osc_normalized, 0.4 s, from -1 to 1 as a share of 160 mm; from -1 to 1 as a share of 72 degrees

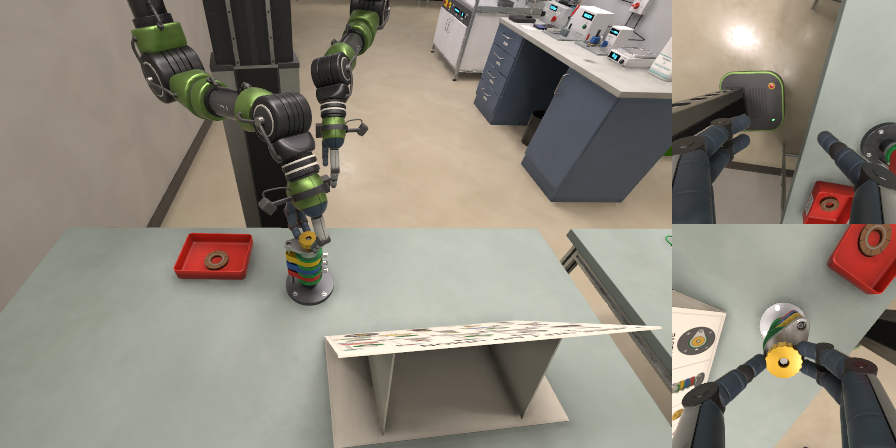R 488 49 1014, 0 0 -100, -93 -37 0, 32, tips 0 -27 144, 12 22 146, -12 23 146. L 244 155 991, 0 -1 -100, 99 -11 0, 73, tips 0 46 146, 12 -44 146, -12 -45 147. Base. Camera 919 -17 1482, -68 19 -70, 24 97 4

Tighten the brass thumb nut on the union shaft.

[0.000, 0.002, -0.004, 0.000, 0.000, -0.648, 0.78, 0.000, 0.062, -0.039, 0.000, -0.061, -0.024, 0.000, -0.064, -0.035, 0.003, -0.003, 0.000, 0.000, 0.000, 0.000, -0.17, 0.000, 0.000, 0.000, 0.000, 0.000, 0.000, 0.000, 0.000, 0.000, 0.000, 0.000, 0.000]
